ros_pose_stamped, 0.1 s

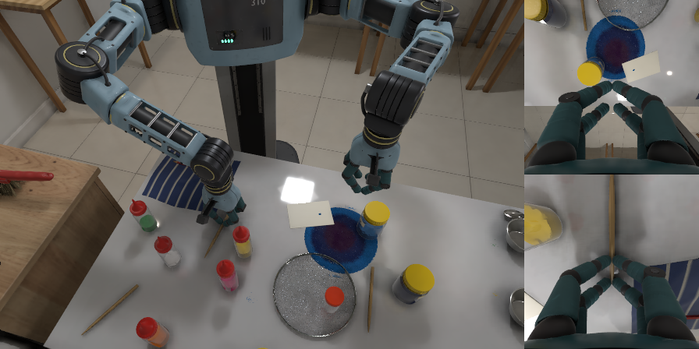R 499 -105 15, 0 0 -100, -50 -86 0, 1, tips 19 -8 131, 19 9 131, -19 9 131, -19 -8 131. L 556 193 178, 0 0 -100, -40 -92 0, 0, tips 19 8 131, 19 -7 130, -19 -11 131, -19 11 131. Base. Camera 916 -40 735, -59 4 -80, 13 99 -4
right_pose: {position: {x: 0.4988, y: -0.1052, z: 0.0150}, orientation: {x: -0.965, y: 0.261, z: -0.002, w: 0.000}}
right_gripper: {position: 0.0008}
right_thumb: {thumb_x: 0.0187, thumb_y: -0.0080, thumb_z: 0.1308}
right_index: {index_x: 0.0186, index_y: 0.0090, index_z: 0.1310}
right_middle: {middle_x: -0.0186, middle_y: 0.0086, middle_z: 0.1309}
right_ring: {ring_x: -0.0186, ring_y: -0.0084, ring_z: 0.1309}
left_pose: {position: {x: 0.5557, y: 0.1926, z: 0.1780}, orientation: {x: 0.979, y: -0.206, z: -0.002, w: 0.001}}
left_gripper: {position: 0.0000}
left_thumb: {thumb_x: 0.0186, thumb_y: 0.0081, thumb_z: 0.1312}
left_index: {index_x: 0.0186, index_y: -0.0068, index_z: 0.1301}
left_middle: {middle_x: -0.0186, middle_y: -0.0108, middle_z: 0.1311}
left_ring: {ring_x: -0.0186, ring_y: 0.0106, ring_z: 0.1311}
base: {forward: 0.0000, left: 0.0000, turn_left: 0.000}

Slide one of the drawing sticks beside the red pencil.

right_pose: {position: {x: 0.4795, y: -0.0779, z: 0.0144}, orientation: {x: -0.939, y: 0.344, z: -0.001, w: 0.000}}
right_gripper: {position: 0.0000}
right_thumb: {thumb_x: 0.0187, thumb_y: -0.0071, thumb_z: 0.1308}
right_index: {index_x: 0.0186, index_y: 0.0073, index_z: 0.1308}
right_middle: {middle_x: -0.0186, middle_y: 0.0076, middle_z: 0.1307}
right_ring: {ring_x: -0.0186, ring_y: -0.0074, ring_z: 0.1306}
left_pose: {position: {x: 0.5556, y: 0.1929, z: 0.1781}, orientation: {x: 0.979, y: -0.206, z: -0.002, w: 0.001}}
left_gripper: {position: 0.0005}
left_thumb: {thumb_x: 0.0186, thumb_y: 0.0085, thumb_z: 0.1309}
left_index: {index_x: 0.0186, index_y: -0.0055, index_z: 0.1300}
left_middle: {middle_x: -0.0186, middle_y: -0.0109, middle_z: 0.1312}
left_ring: {ring_x: -0.0186, ring_y: 0.0109, ring_z: 0.1312}
